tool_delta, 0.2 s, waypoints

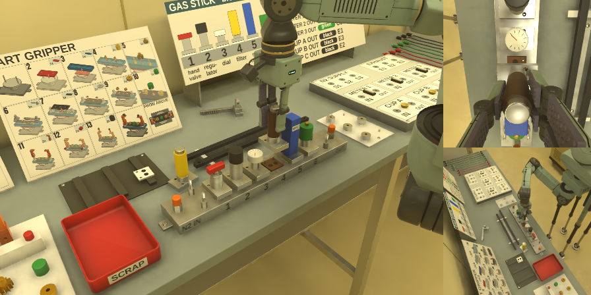R 99 380 682, 0 100 0, -57 0 82, 26. Base. Camera 526, -2 55 84, 100 4 0

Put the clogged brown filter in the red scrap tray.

R501499450500500500488 B500500500
